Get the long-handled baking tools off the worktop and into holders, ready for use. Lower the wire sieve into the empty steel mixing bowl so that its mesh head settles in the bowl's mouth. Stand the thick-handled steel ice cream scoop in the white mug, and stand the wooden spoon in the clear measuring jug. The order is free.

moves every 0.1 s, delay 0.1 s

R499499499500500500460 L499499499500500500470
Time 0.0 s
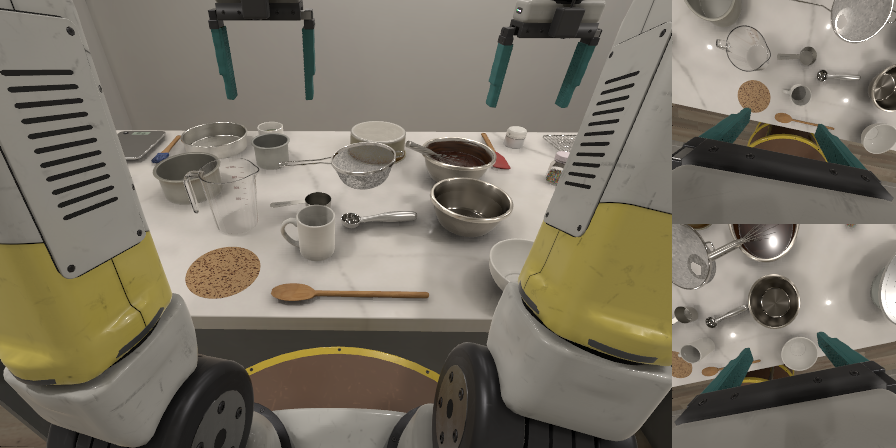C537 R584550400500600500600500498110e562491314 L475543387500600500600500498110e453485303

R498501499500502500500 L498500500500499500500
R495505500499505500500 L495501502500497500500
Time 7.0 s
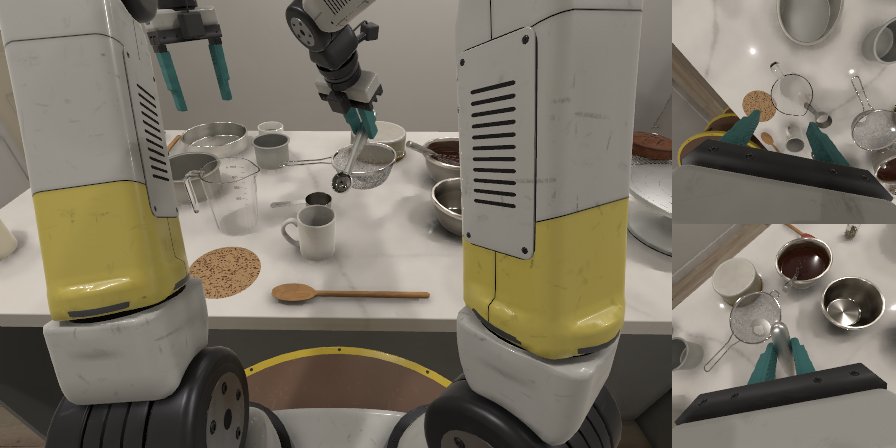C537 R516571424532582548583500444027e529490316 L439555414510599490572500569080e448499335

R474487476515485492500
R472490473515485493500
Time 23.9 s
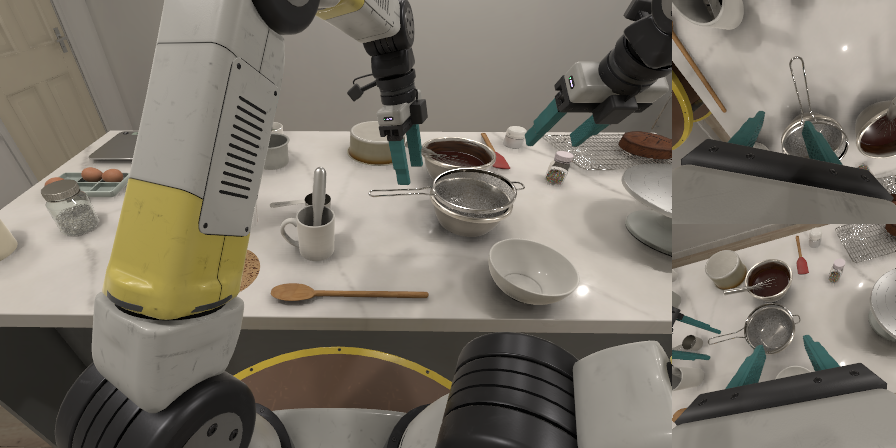C537 R593561387501582557600500498066e606511261 L540588406525597492554493584065e482501336

L493501483500525502500
L493501483501525502500
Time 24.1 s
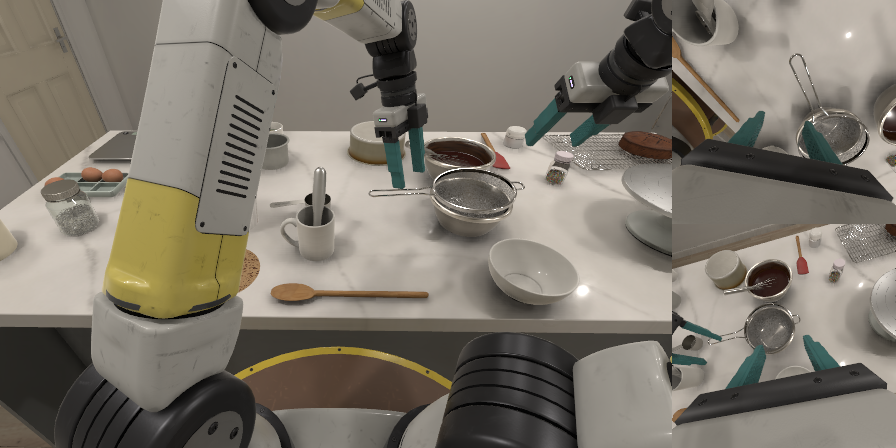C537 R593561387501582557600500498066e606511261 L538589403521597488570494572065e481501337

L493501483501526501500
L493501483501526501500
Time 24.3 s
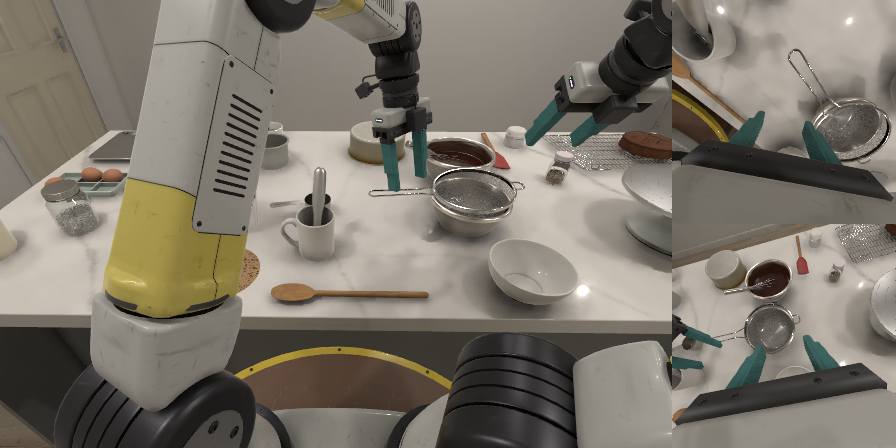C537 R593561387501582557600500498066e606511261 L537589399517597485582494557065e481501336

L492501484501525502500
L493501483502525502500
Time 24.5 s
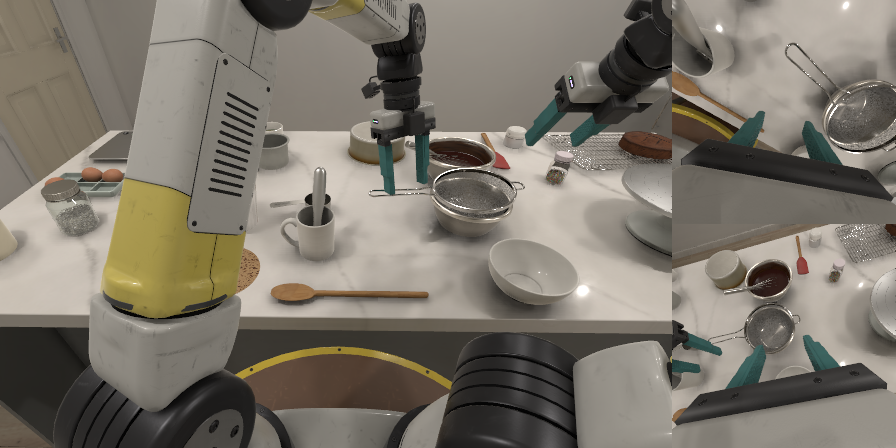C537 R593561387501582557600500498066e606511261 L535590396513598483592495539065e480500336

L493501483502525501500
L493501483501525501500
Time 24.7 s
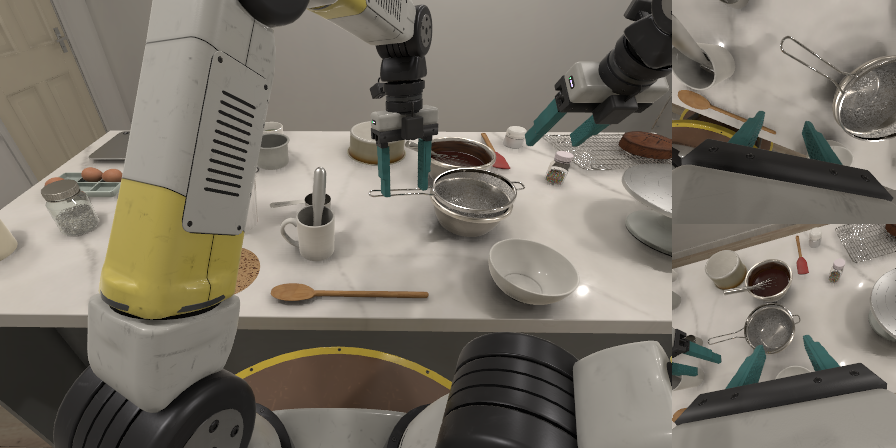C537 R593561387501582557600500498066e606511261 L534590392508598482598496520065e480499335

L492501484501525501500
L493501485502526500500
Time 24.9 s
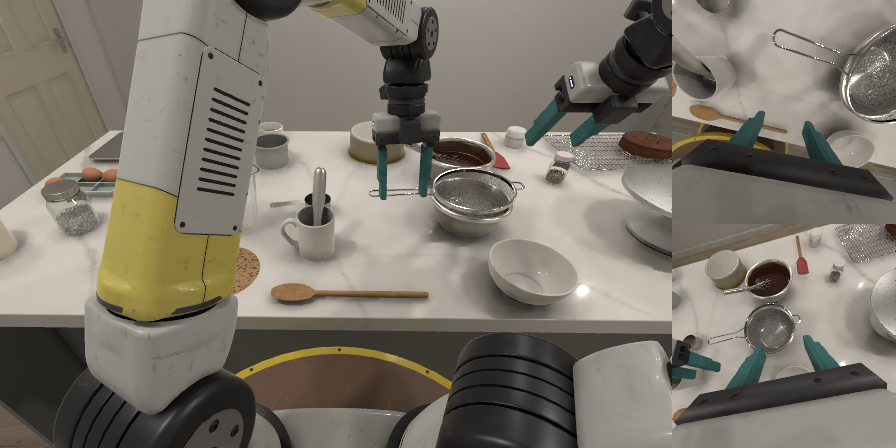C537 R593561387501582557600500498066e606511261 L533591389504598482600496501065e479498334

L493501485502526500500
L493501484502525500500
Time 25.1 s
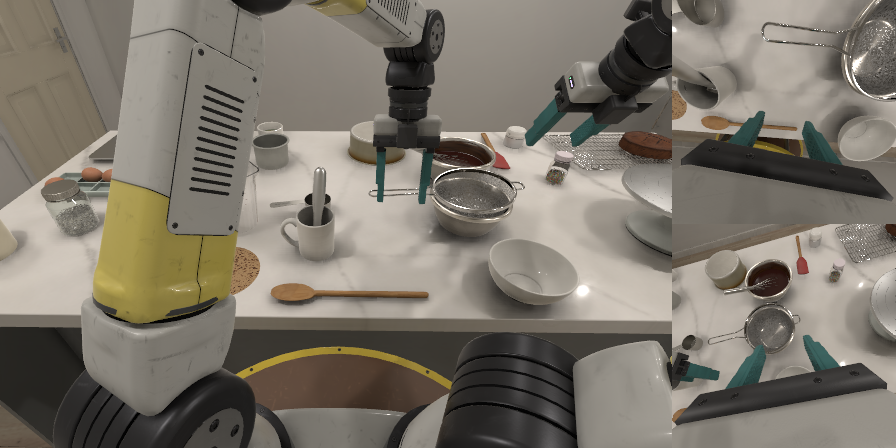C537 R593561387501582557600500498066e606511261 L531591385500599483598496480065e478497332

L493501484502525500500
L493501485502525500500
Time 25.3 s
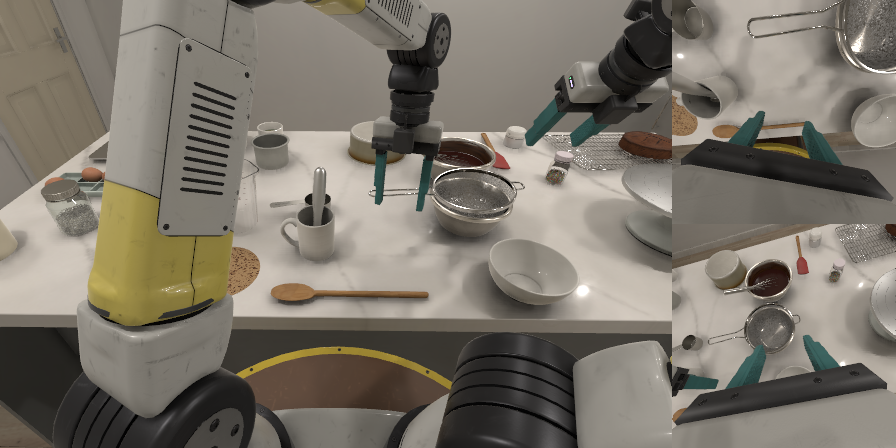C537 R593561387501582557600500498066e606511261 L530591382497599485592497462065e476496330

L493501485502525500500
L493502484502525499500
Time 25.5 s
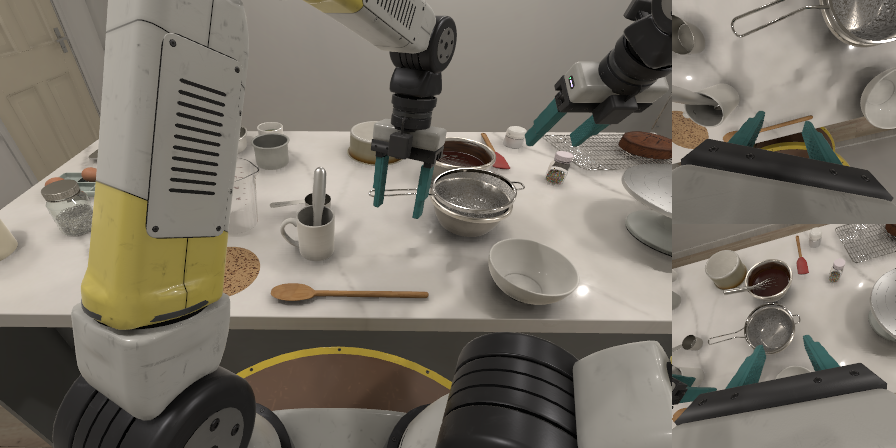C537 R593561387501582557600500498066e606511261 L529592379494599487583498444065e475494328

L493502485501525499500
L494502484501526499500
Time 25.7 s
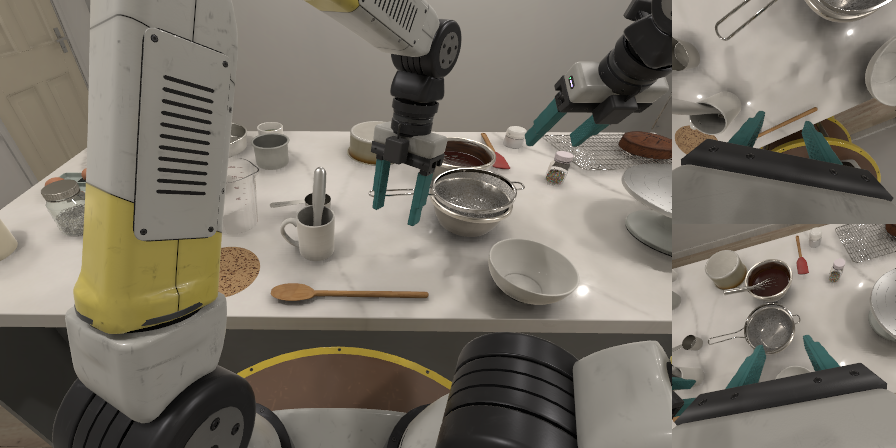C537 R593561387501582557600500498066e606511261 L527592376493599490570498429065e473493325

L494505484502526499500
L494508483502525499500
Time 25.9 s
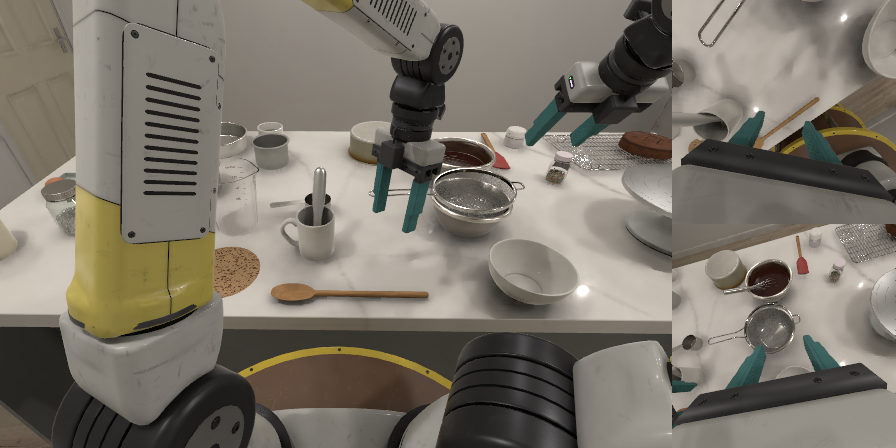C537 R593561388501582557600500498066e606511261 L526593373492599492555498416065e471492323

L493515482501525499500
L492523480501524498500
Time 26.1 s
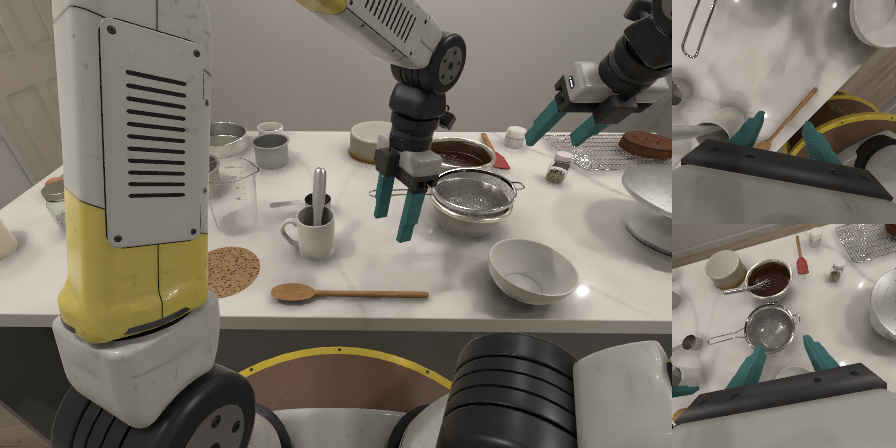C537 R593561387501582557600500499066e606511261 L525595369491600496537499407065e470490320

L493529479501521498500
L493532481500517499500
